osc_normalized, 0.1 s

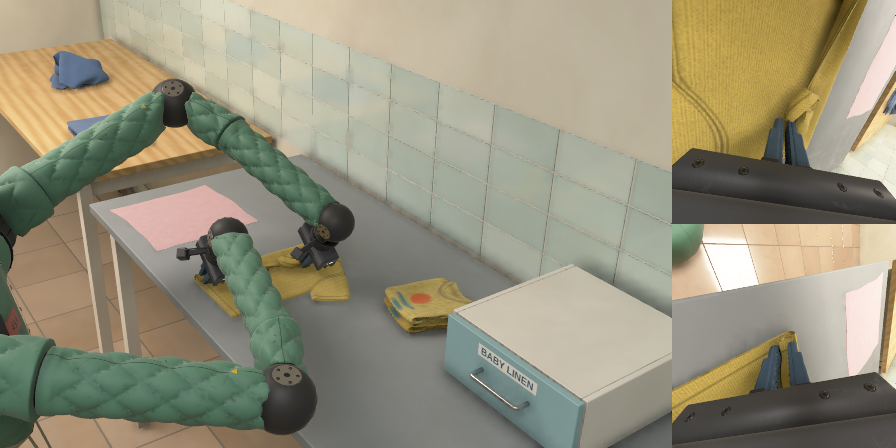R 559 251 27, -19 60 -77, -22 74 63, 13. L 804 256 26, -19 60 -77, -24 74 63, 5. Base. Camera 364 -1455 1020, 26 85 -45, 96 -29 1

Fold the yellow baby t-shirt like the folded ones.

[0.001, -0.002, 0.005, -0.030, -0.009, 0.000, 0.71, 0.000, -0.004, 0.006, -0.027, -0.010, 0.000, 0.81, 0.000, 0.000, 0.000]
